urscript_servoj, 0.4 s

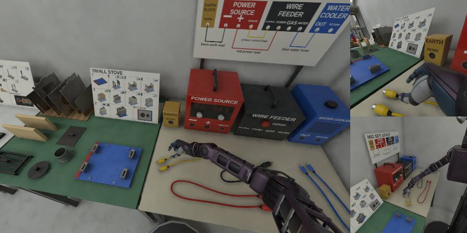R joints 39 26 -74 76 87 -22 11, 459 66 56, -30 64 -70, 90 43 0, 16, tips 13 19 105, 13 60 106, 5 36 62, -8 34 55, -18 32 50. Torso joints 832. Base. Head 7 48. Camera 129 7 701, 66 8 -75, 12 -99 0
servoj([0.6764, 0.4454, -1.2847, 1.3327, 1.5255, -0.3915, 0.1868])
rq_move(204)
set_thumb([0.013, 0.019, 0.105])
set_index([0.013, 0.060, 0.106])
set_middle([0.005, 0.036, 0.062])
set_ring([-0.008, 0.034, 0.055])
set_little([-0.018, 0.032, 0.050])
set_torso([0.832])
set_base([0.000, 0.000, 0.0000])
set_head([0.1178, 0.8436])

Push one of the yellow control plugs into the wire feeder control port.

servoj([0.6850, 0.4248, -1.3178, 1.3380, 1.4174, -0.3770, 0.2848])
set_index([0.013, 0.060, 0.105])
set_middle([0.005, 0.036, 0.063])
set_ring([-0.009, 0.034, 0.055])
